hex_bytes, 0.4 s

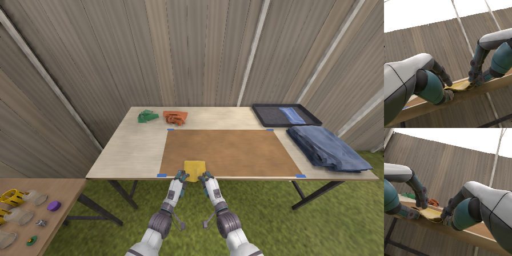R 59 731 363, -38 57 73, 0 -79 62, 0, tips 19 52 153, 35 62 155, 5 67 155. L -36 737 362, 40 54 74, 0 81 -59, 14, tips 22 -48 153, 31 -80 155, 5 -86 155. Base. Head 0 42. Camera 1551, 0 67 74, 100 0 0

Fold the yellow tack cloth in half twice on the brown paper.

800800800800800800FFF800800800800800800800800800800800800800800800F628007F980A7F184C80280F856802800800800800800
